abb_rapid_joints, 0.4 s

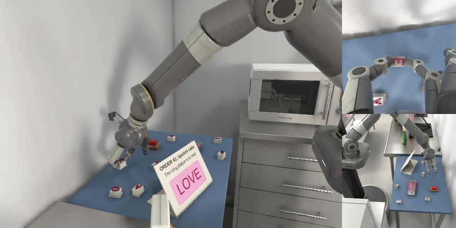R joints -40 50 -40 95 39 26 72, 763 90 62, 46 -10 -88, -16 -99 3, 23, tips 0 -26 175, 30 106 171, 0 21 178, -30 108 170. Torso joints 780. Base. Camera 340 693 454, 34 -89 -30, -93 -35 -2
MoveAbsJ [-40.3,50.0,-40.5,94.8,38.7,25.9,71.7], vmax, fine, tool0;
g_MoveTo 23.5;
Set_thumb [0.0,-25.7,175.3];
Set_index [30.3,105.5,171.3];
Set_middle [0.0,21.1,177.6];
Set_ring [-30.3,108.3,170.0];
Set_torso [780.4];
Set_base [0.0,0.0,0.0];

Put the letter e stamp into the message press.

MoveAbsJ [-48.6,51.9,-54.7,103.2,39.4,28.7,88.4], vmax, fine, tool0;
g_MoveTo 8.6;
Set_thumb [0.0,-7.3,168.0];
Set_index [30.3,100.1,174.3];
Set_middle [0.0,-8.5,164.1];
Set_ring [-30.3,107.9,170.5];
Set_base [0.1,0.0,0.0];
